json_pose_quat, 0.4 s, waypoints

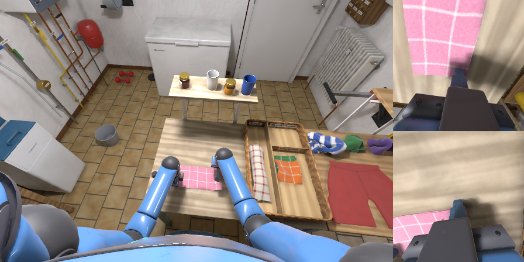R 514 -78 17, 21 0 -98, 0 -100 0, 0. L 401 148 15, 0 0 -100, -100 0 0, 0. Base. Head 6 54. Camera 103 7 918, 58 6 -81, 10 -99 0
{"right": {"position": [0.514, -0.078, 0.017], "rotation": [0.000, 0.995, -0.002, 0.104], "gripper": 0.000}, "left": {"position": [0.401, 0.148, 0.015], "rotation": [0.001, 0.707, -0.707, 0.000], "gripper": 0.000}, "base": [0.000, 0.000, 0.000], "head": [0.100, 0.946]}

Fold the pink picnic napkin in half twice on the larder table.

{"right": {"position": [0.515, -0.078, 0.013], "rotation": [0.001, 0.995, 0.001, 0.105], "gripper": 0.003}, "left": {"position": [0.401, 0.148, 0.012], "gripper": 0.003}, "base": [0.000, 0.001, 0.000]}
